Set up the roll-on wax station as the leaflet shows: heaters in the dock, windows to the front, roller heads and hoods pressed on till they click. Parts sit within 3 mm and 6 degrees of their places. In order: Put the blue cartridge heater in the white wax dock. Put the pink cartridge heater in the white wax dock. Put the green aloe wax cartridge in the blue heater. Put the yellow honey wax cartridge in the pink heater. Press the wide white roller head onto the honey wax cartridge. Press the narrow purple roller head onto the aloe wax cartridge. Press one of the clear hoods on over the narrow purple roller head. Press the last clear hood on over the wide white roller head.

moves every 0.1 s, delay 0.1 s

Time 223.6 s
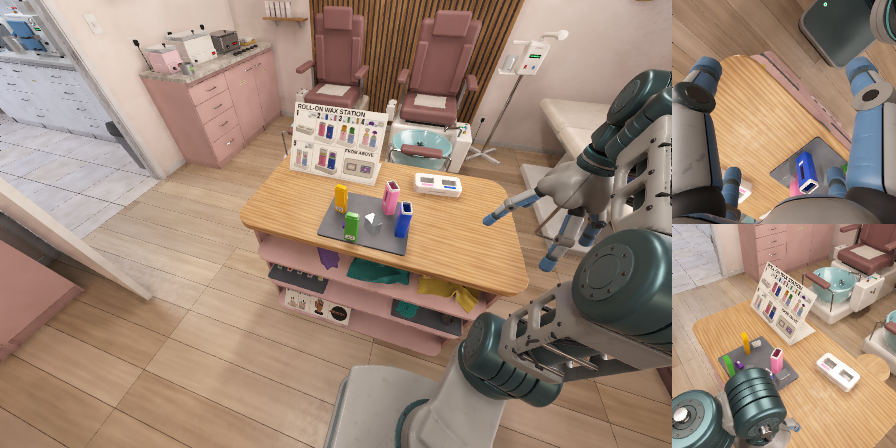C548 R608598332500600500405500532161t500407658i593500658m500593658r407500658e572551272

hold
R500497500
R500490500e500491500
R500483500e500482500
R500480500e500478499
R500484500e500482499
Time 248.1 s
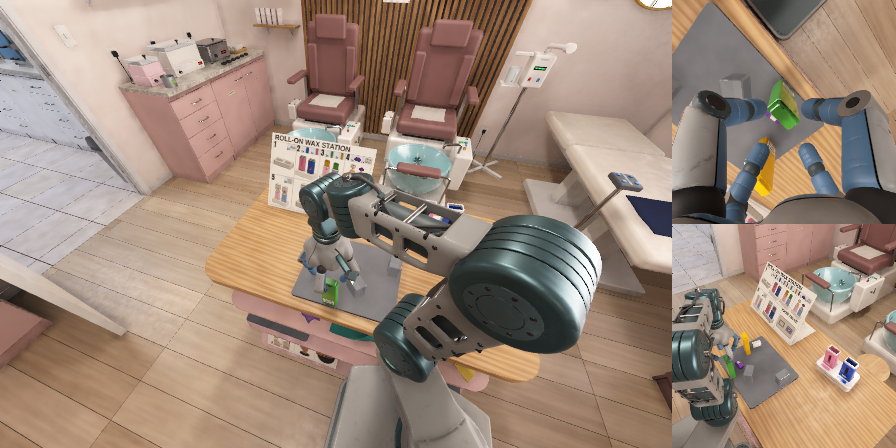C548 R495636328500600500404500528057t500462657i538500657m500538657r462500657e542551277

R500515498504504498500
R500517499504503498500
R500517500504501498500
R500513499504500498500
R500508499
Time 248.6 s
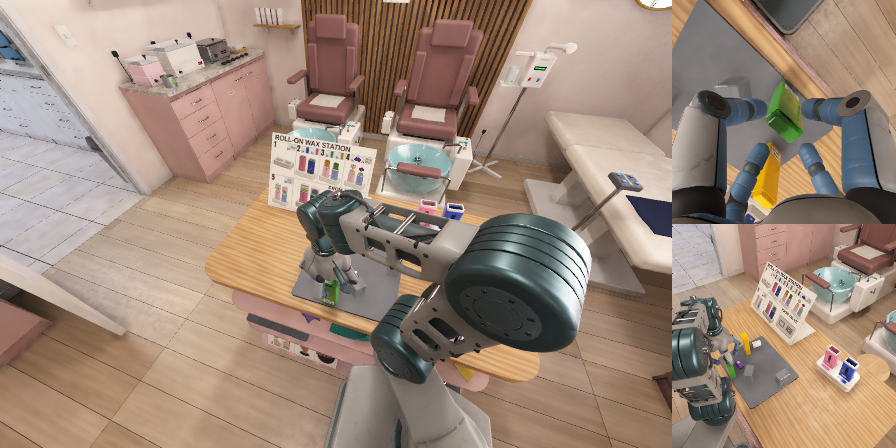C548 R495643328503600506406501533057t500462657i538500657m500538657r462500657e540551278

R500504500
hold
hold
Rt500506500i495500500m500495500r505500500
Rt500512500i489500500m500488500r511500500
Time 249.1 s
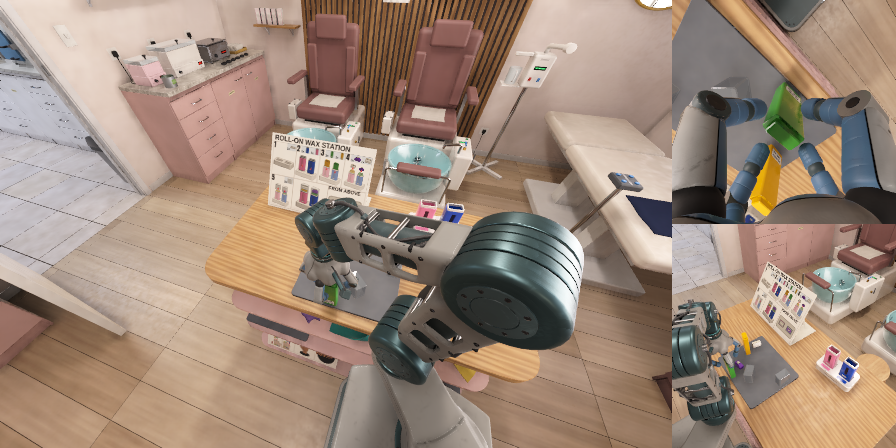C548 R495646328504600508406502533057t500462657i538500657m500538657r462500657e540551278

Rt500512500i489500500r511500500
Rt500512500i489500500m500488500r511500500
Rt500499499i489500500m500501499r512500500
R500501500i489500500r511500500
Rt500511496i493500497m500485495r506500497
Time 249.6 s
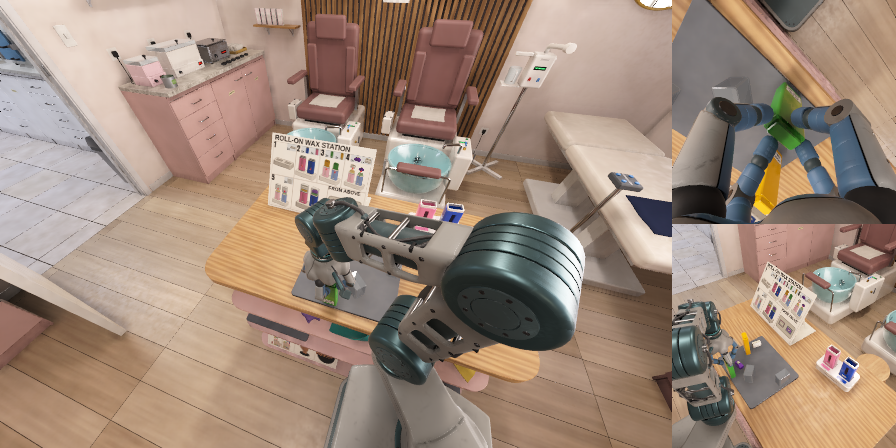C548 R495645328504600508406501533044t500470658i522500657m500533659r479500657e540551278

Rt500524491i481500487m500468486r519500487
Rt500528488i473500481m500462481r527500481
R500499500t500527487m500461479r527500482
R500494500t500527486i474500482m500460477
R500487500i473500482m500459477r526500483
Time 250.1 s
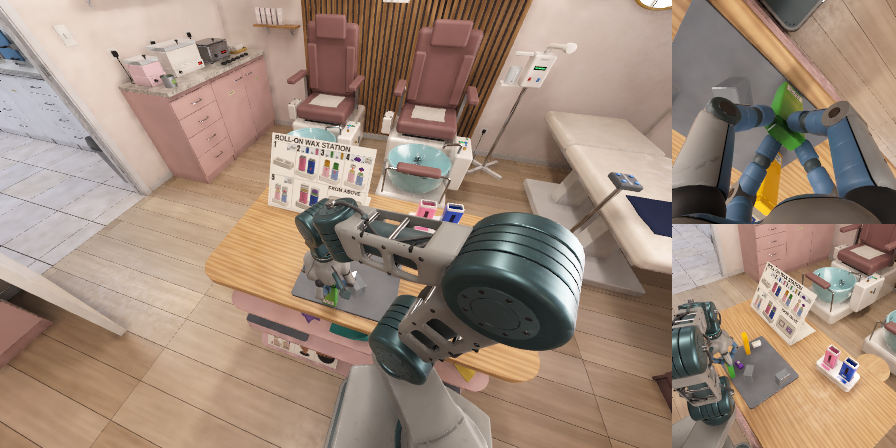C548 R495645328505600508406502533039t500473658i518500655m500531658r483500654e540551278

R503476501498500502500t500528486i473500482m500458476
R507468504495500503500t500529485i472500481m500457475r526500483
R518466511494499503500t500530484i470500479m500455473r528500481
R528470518495499502500t500533481i467500475m500452468r531500477
R539475525497499501500t500534480i466500474m500451467r532500476
